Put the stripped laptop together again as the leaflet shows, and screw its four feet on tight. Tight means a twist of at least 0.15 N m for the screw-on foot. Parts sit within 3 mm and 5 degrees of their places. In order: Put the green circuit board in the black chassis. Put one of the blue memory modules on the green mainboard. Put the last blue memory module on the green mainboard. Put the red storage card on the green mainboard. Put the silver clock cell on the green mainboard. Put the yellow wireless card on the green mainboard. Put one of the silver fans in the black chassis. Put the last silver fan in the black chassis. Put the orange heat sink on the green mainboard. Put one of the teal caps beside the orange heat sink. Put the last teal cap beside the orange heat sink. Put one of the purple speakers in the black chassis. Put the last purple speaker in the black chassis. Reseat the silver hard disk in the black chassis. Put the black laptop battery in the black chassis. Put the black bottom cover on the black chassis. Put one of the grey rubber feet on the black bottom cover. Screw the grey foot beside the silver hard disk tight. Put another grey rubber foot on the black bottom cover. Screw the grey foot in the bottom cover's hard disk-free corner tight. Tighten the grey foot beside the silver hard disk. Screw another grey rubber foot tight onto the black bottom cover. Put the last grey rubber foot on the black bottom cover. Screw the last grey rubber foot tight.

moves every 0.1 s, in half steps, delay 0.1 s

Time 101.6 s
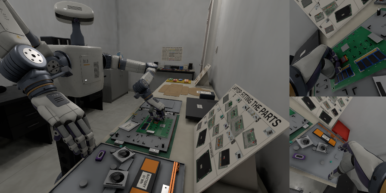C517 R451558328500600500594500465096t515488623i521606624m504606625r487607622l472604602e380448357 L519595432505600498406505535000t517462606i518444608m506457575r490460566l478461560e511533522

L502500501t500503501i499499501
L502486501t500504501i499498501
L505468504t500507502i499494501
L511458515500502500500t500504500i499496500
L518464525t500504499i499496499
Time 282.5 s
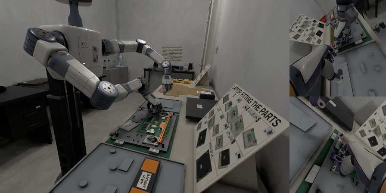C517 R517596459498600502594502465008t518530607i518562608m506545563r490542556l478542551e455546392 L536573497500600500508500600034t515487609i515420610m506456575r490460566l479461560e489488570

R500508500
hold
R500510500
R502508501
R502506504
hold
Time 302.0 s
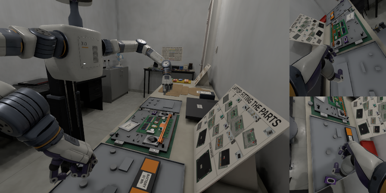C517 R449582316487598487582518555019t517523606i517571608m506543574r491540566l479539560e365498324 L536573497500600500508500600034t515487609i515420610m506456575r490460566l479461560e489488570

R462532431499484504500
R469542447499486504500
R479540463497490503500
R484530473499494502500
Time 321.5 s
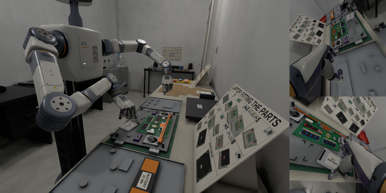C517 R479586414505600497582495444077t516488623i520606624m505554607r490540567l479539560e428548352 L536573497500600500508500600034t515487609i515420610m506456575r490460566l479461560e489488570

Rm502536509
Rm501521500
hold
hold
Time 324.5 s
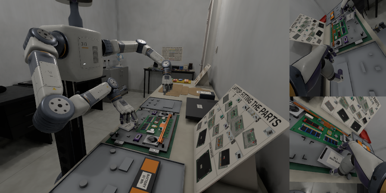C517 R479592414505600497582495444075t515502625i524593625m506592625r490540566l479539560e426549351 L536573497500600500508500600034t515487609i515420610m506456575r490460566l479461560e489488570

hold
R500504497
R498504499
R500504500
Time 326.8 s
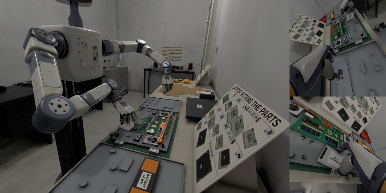C517 R479593414505600497582494444067t515504624i524587625m506586625r490540565l479539559e426550351 L536573497500600500508500600034t515487609i515420610m506456575r490460566l479461560e489488570

Rt501518500i499492500m500491499l501500497
Rt501518499i499490500m500490499r500500497
Rr500500497l501501497
R500500500
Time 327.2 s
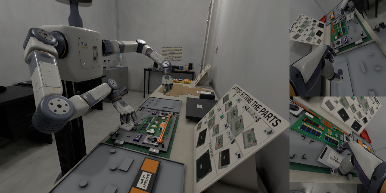C517 R479593414505600497582495444065t515506625i523586626m507586625r490540562l479539556e426550351 L536573497500600500508500600034t515487609i515420610m506456575r490460566l479461560e489488570

R500498500t500518499r500500497l500500498
R500494500r500501497l500500498
R500490500
R500488500
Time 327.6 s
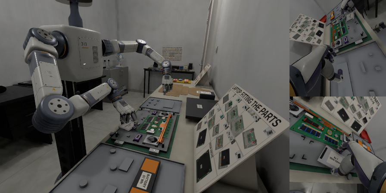C517 R479592414505600497582495444060t515508625i523582626m507584625r490541558l479540553e426549351 L536573497500600500508500600034t515487609i515420610m506456575r490460566l479461560e489488570

R500488500t501518498i500491499m500489498r500501498l500501498
R500488500
R500490500m499488498
R499492502r499501499l500501499
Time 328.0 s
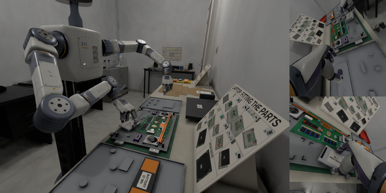C517 R479589413505600497582495444059t514509624i523582626m507584625r490542556l479541551e426549351 L536573497500600500508500600034t515487609i515420610m506456575r490460566l479461560e489488570

hold
hold
hold
R500500500500494500500
R502500501500488500500
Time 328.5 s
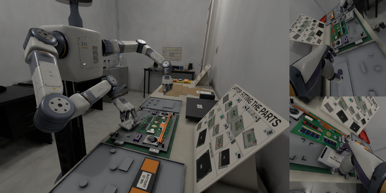C517 R479589414505600497583495444059t514509624i523581625m506584626r490542556l478542551e426549351 L536573497500600500508500600034t515487609i515420610m506456575r490460566l479461560e489488570

R504498501500482497500
R506498502501476496500
R506498505503470497500
R506500505503466497500e489470470
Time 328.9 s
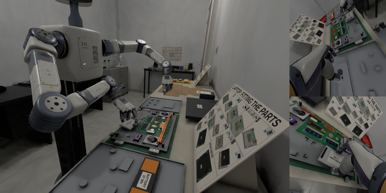C517 R480589414507600498590493457059t514509624i523581625m506584626r490542556l478542551e424546347 L536573497500600500508500600034t515487609i515420610m506456575r490460566l479461560e489488570

R503500505501464496500
R505498507501464496500
R506498508501464498500
R509498508501464498500
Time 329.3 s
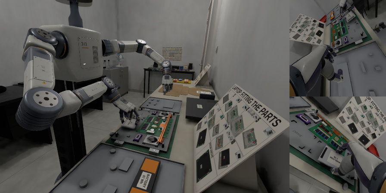C517 R481589416509600501598491482059t514509624i523581625m506584626r490542556l478542551e422540341 L536573497500600500508500600034t515487609i515420610m506456575r490460566l479461560e489488570

R511500509501464496500
R511500512501464496500
R510498513500466497500e501470483
R510496513500466497500
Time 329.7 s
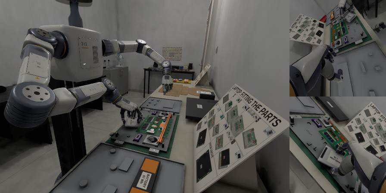C517 R483589418510599503599489508059t514509624i523581625m506584626r490542556l478542551e421534337 L536573497500600500508500600034t515487609i515420610m506456575r490460566l479461560e489488570

R510498513501464498500
R511500512501464498500
R511498512500464500500
R511498515500464500500
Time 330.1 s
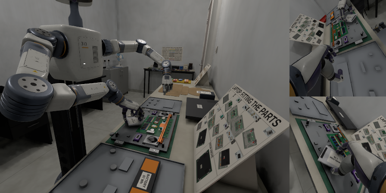C517 R485589421510599506593488533059t514509624i523581625m506584626r490542556l478542551e422529335 L536573497500600500508500600034t515487609i515420610m506456575r490460566l479461560e489488570

R511498518500464500500
R510500519502464501500
R510500519502464501500e536458501
R513498519500464500500
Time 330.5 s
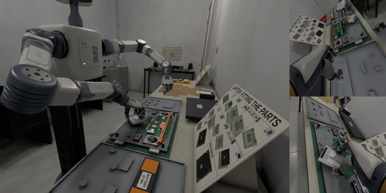C517 R487588425508599509581489557059t514509624i523581625m506584626r490542556l478542551e428521335 L536573497500600500508500600034t515487609i515420610m506456575r490460566l479461560e489488570

R510498519500466500500
R509500521500466500500
R509500521502464501500
R512498520502464501500e567416533
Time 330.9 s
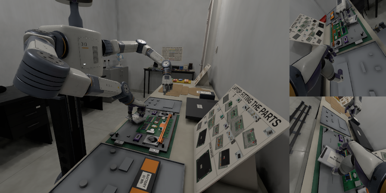C517 R489589430506599510564489576059t514509624i523581625m506584626r490542556l478542551e438511338 L536573497500600500508500600034t515487609i515420610m506456575r490460566l479461560e489488570

R510498519500468500500
R505500525502468501500e587382576 Le500502500
R510500519501474498500
R518498510498478496500e581372624
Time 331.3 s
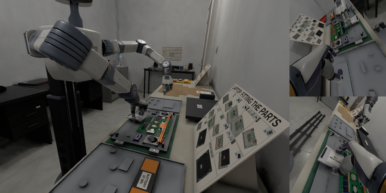C517 R490588434502599512543488589059t514509624i523581625m506584626r490542556l478542551e455487353 L536573496500600500508500600034t515487609i515420610m506456575r490460566l479461560e489489570

R508500509499476502500e550428592
R501498514499472504500e526474553
R506500515500470503500t501514499m501486496r500501500e517498533
R509498518500466500500e520500538
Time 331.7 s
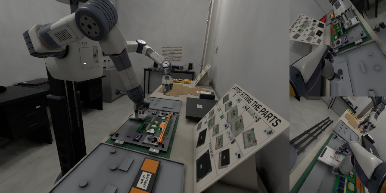C517 R493588437501599512526488596053t515512624i523574625m505586626r490542556l478542551e463478367 L536573497500600500508500600034t515487609i515420610m506456575r490460566l479461560e489489570

R509500521499464502500e520502541
R511500525499464502500
R511498525500464500500e518508541
R509496521500464500500t499514499m500485497
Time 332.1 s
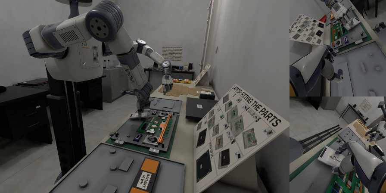C517 R495588441497599511500489599053t516511624i523573625m506586626r490543556l478542551e467479376 L536573497500600500508500600034t515487609i515420610m506456575r490460566l479461560e489489570

R507500519500466500500e514518527
R507500519500466500500
R507502519500466500500e512526523
R509500521498464499500e512530523
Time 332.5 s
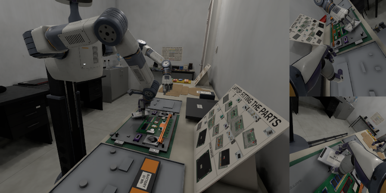C517 R496588445495599510475489596053t515511624i523573625m506586626r490543556l478542550e470483383 L536573497500600500508500600034t515487609i515420610m506456575r490460566l479461560e489489570

R507500519500464497500
R506498521500464497500e511528527
R504498519500466500500e509532523
R504500519498466499500e509534526
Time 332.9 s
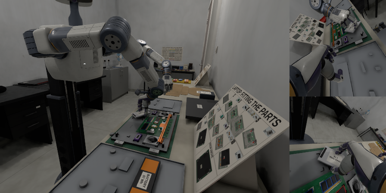C517 R497588450494599508450490586053t515511624i523573625m506586626r490543556l478542550e472489388 L536573497500600500508500600034t515487609i515420610m506456575r490460566l479461560e489489570

R504500517498464499500
R504500517498464499500e507532532
R504498517498464499500e505536531 Le500504500
R503502515497464500500e503538531
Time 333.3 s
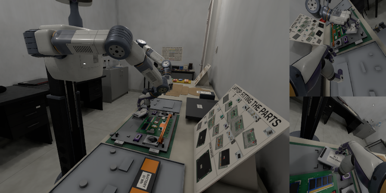C517 R498588453493600505429491570053t515511624i523573625m506586626r490543556l478542550e473496394 L536573497500600500508500600034t515487609i515420610m506456575r490460566l479461560e489489570

R503500515497464500500 Le501494498
R500502516498466499500e503532537
R500500513498470499500
R499502507498474499500e501528524
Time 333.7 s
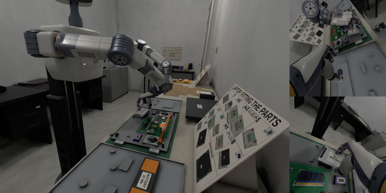C517 R498588456492600502414492550053t515511624i523573625m506586626r490543556l478542550e473502402 L536573497500600500508500600034t515487609i515420610m506456575r490460566l479461560e489489570

R502500507498476499500e497526519
R500500506498482499500
R499500504498488499500e499514510
R497498503499492502500
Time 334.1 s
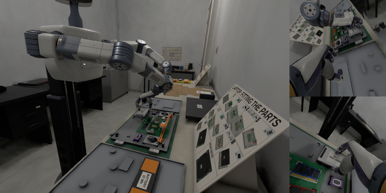C517 R499589457493600500407493536053t515511624i523573625m506586626r490543556l478542550e473506405 L536573497500600500508500600034t515487609i515420610m506456575r490460566l479461560e489489570

hold
hold
hold
hold
Rt498514499
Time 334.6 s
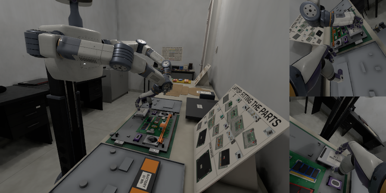C517 R498588457492600499406493534053t515511624i523573625m506586626r490543556l478542550e473507406 L536573497500600500508500600034t515487609i515420610m506456575r490460566l479461560e489489570

hold
hold
hold
R502502501497498500500
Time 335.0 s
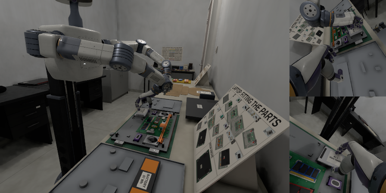C517 R498588457492600499406493534053t514511624i523573625m507586626r490543556l478542550e473507406 L536573497500600500508500600034t515487609i515420610m506456575r490460566l479461560e489489570

R502502501494498500500e498514509
R499504502
R498504499
R498504499t501514499e498514496
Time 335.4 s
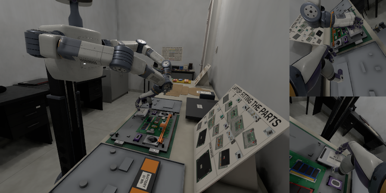C517 R498589457492600497406493533053t514511624i523573625m507586626r490543556l478542550e473509407 L536573497500600500508500600034t515487609i515420610m506456575r490460566l479461560e489488570

R500504500
R500506500
R500506500e498514499
R500506500
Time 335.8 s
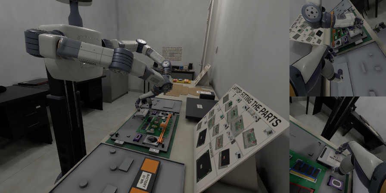C517 R498590457492600497406493533053t514511625i523573625m507586626r490543556l478542550e472512406 L536573497500600500508500600034t515487609i515420610m506456575r490460566l479461560e489488570

R500504500e497514497
hold
R500502500e498512496
R500500500t502518497i500495499m499489498e500500500
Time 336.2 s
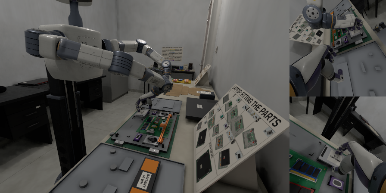C517 R499591457492600497406494533043t514515625i523574625m506572623r490543556l478542550e471515406 L536573497500600500508500600034t515487609i515420610m506456575r490460566l479461560e489488570

Rt502518497i500493499m500494500
Rt502518497
Rt502517497i500495500m500496500
hold
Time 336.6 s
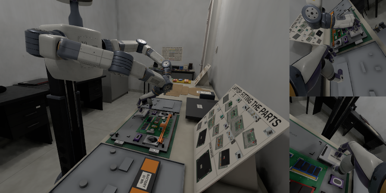C517 R499591457492600497406494533034t515518624i523567624m506567623r490543556l478542550e472514406 L536573497500600500508500600034t515487609i515420610m506456575r490460566l479461560e489488570

hold
R500498500500500500500
hold
Rt502519496i499495499m500496500
Rm500495500
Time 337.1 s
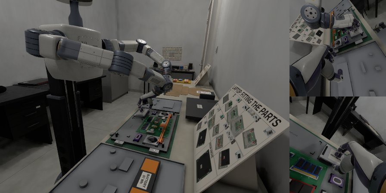C517 R500590457492600497406494534029t515521624i523566624m506566623r490543556l478542550e472514406 L536573497500600500508500600034t515487609i515420610m506456575r490460566l479461560e489488570

hold
R492504504t502516497i500499500m500498500l500500501
R490506505t501509498i501505501m500503501r500500503l501499503
R489506507t501501500i501511502m500509502r500498507l501498507
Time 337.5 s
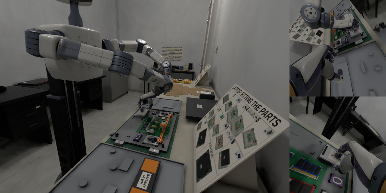C517 R500590457492600497406494534026t515521624i522562623m506563622r490543556l478542551e472514406 L536573497500600500508500600034t515487609i515420610m506456575r490460566l479461560e489488570

Rt500498500i501513502m500512503r500498505l500498505e497512500
Rt500499500i501511501m500512503r500499503l500499503
Rm500510502r500500502l500500502
Rt500504500i500501500m500507502
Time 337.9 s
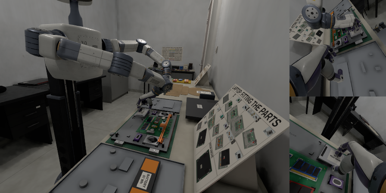C517 R499591457492600497406493534044t515515625i524575625m506574625r490541562l478539557e471515406 L536573497500600500508500600034t515487609i515420610m506456575r490460566l479461560e489488570

Rt500505500r500500502
Rt500501500i500503500m500508501r500500502l500500501
Rm500508501
Rr500499501l501500501
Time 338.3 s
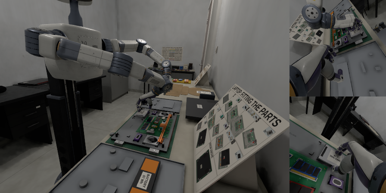C517 R499591457492600497406493534049t515514625i524577625m506581626r490541565l478539559e471515406 L536573497500600500508500600034t515487609i515420610m506456575r490460566l479461560e489488570

Rr500499501
R497500503t500500499i500501500m500502500e498508499
R497498503i500501500
R497494500m500499499e500508494
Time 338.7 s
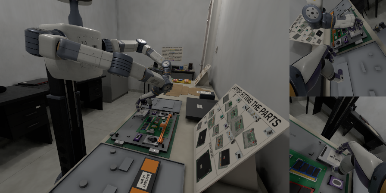C517 R498591458492600497406493533055t515512624i524579625m506585626r490540566l479539559e471516405 L536573497500600500508500600034t515487609i515420610m506456575r490460566l479461560e489488570

R500488500m500496499
R497486497501500498500t500502500m500496500e500502482
R494488492504500493500m500497500
R492492491503500490500
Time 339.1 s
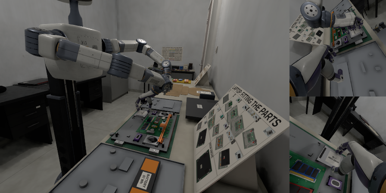C517 R498588457493600498406494533052t515514624i524580625m506581625r490540566l479539559e471516401 L536573497500600500508500600034t515487609i515420610m506456575r490460566l479461560e489488570

Rt500499500
hold
R500500500
hold
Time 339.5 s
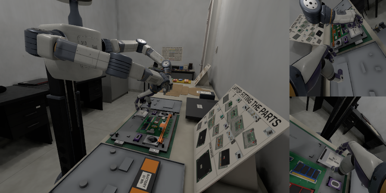C517 R497588456497600499406498533052t515513624i524580625m506581625r490540566l479539559e471515398 L536573497500600500508500600034t515487609i515420610m506456575r490460566l479461560e489488570

hold
hold
R495502496501500498500t500505500i500495500m500495500e496512486
R492504494501500496500t500511500i500489500m500489500
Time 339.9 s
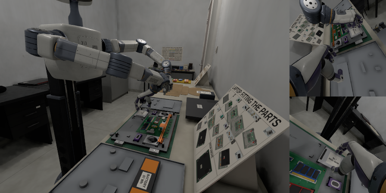C517 R497588456497600499406498533052t515513624i524580625m506580625r490540566l479539559e470516397 L536573497500600500508500600034t515487609i515420610m506456575r490460566l479461560e489488570

R494506492501500496500t500512500i500488500m500488500e492516478
R497504495501500496500t500502500i499500500m500499500
R497504497t500506499i499498499m500498499r500500499l500500499
Rt500502500i500498500m500497500r501500500l500499500
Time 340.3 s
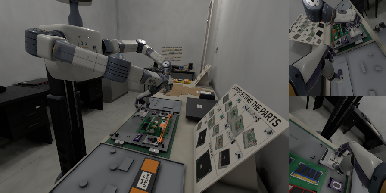C517 R496589455500600500406500533034t515523624i523571625m506571625r490540566l479539559e470518393 L536573497500600500508500600034t515487609i515420610m506456575r490460566l479461560e489488570

Rm500496500r500500501
Ri500501500m500499500r500500501l500500501
Rt500501500i500499500m500499500
R500502500t500505499i500497499m500497499r500500499l500500499e497512500
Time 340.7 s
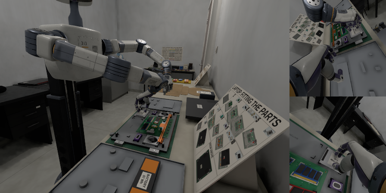C517 R496589455500600500406500533028t515525624i523569625m506568625r490540566l479539560e469518393 L536573497500600500508500600034t515487609i515420610m506456575r490460566l479461560e489488570

R501506498t501511498i500494499m500494498r500500497l500500497
R501508498t500498501i500502501m500501501r500500499l500500501e496516502
Rt500501500i500500501m500499500l500500501
R499504502t499495501i500502500m500503501r500500502e495516503
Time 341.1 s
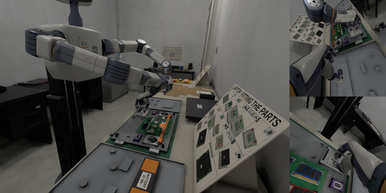C517 R496590455500600500406500533021t515530624i524567625m506565625r490540565l479539559e469521393 L536573497500600500508500600034t515487609i515420610m506456575r490460566l479461560e489488570

Ri500501500
R500504500i500501500e495518503
R502504501
R499506502
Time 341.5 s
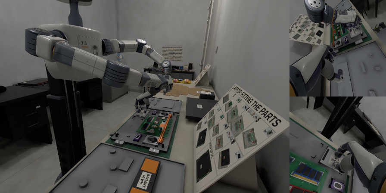C517 R496590455500600500406500533025t515527624i524568625m506567625r490540566l479539559e468524394 L536573497500600500508500600034t515487609i515420610m506456575r490460566l479461560e489488570

R500504500
R500506500
hold
R500508500t500499500
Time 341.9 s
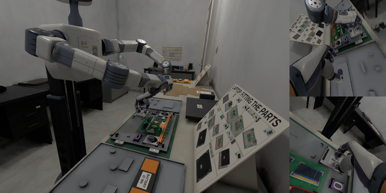C517 R496591455500600500406500533025t515526624i524567625m506567625r490540566l479539559e468524394 L536573497500600500508500600034t515487609i515420610m506456575r490460566l479461560e489488570

R501510498t500499501
R501512498
Ri500500501
R501500498
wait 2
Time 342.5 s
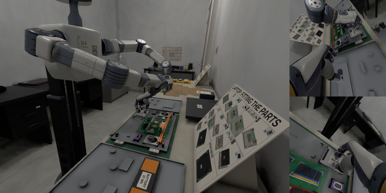C517 R496590455501600500406501533026t515526625i524567626m506567625r490540566l479539559e468524394 L536573497500600500508500600034t515487609i515420610m506456575r490460566l479461560e489488570

hold
hold
Rt500500499i500500499
R500500500t500497499i500504499m500504500
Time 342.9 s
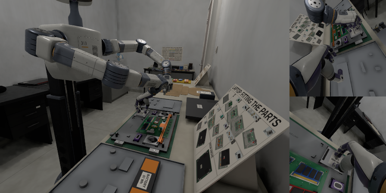C517 R496590455500600500406500533026t515526625i524567626m506567625r490540566l479539559e468524394 L536573497500600500508500600034t515487609i515420610m506456575r490460566l479461560e489488570

R500488497500508500500t500496499
R498472490500518500500t500494500i500506500m500506500
R498458480500528500500t500494500i500506500m500506500
R498456472502534501500i500505500m500505500
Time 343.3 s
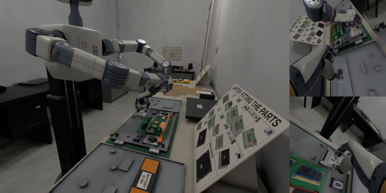C517 R496587454500600500409500541036t515521624i524572625m506572625r490540566l479539559e467522387 L536573497500600500508500600034t515487609i515420610m506456575r490460566l479461560e489488570

R498468462502536501500t500497500
R500484453500538500500t500497500i500502500m500502500
R501494449500538500500
R501498449500538500500t500498500i500502500m500502500
